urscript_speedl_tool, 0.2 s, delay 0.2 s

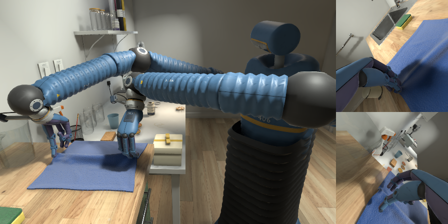R -405 374 642, 0 100 -2, 8 2 100, 48, tips 15 10 144, 24 73 142, 7 73 142, -9 31 71. L -141 377 604, 1 100 8, 20 -8 98, 0, tips 13 -29 144, 23 -40 141, 5 -41 141, -10 -42 138. Camera 585, -1 36 93, 100 3 0

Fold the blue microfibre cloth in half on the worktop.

speedl(in_tool([0.001, -0.019, 0.056, 0.02, 0.02, -0.01]), a=5) # right
rq_move(149) # right
set_thumb([0.000, 0.000, 0.000]) # right
set_index([0.000, 0.000, 0.000]) # right
set_middle([0.000, 0.000, 0.000]) # right
set_ring([0.000, 0.000, 0.000]) # right
speedl(in_tool([-0.002, -0.004, 0.000, 0.00, 0.00, 0.00]), a=5) # left
rq_move(255) # left
set_thumb([0.000, 0.000, 0.000]) # left
set_index([0.000, 0.000, 0.000]) # left
set_middle([0.000, 0.000, 0.000]) # left
set_ring([0.000, 0.000, 0.000]) # left
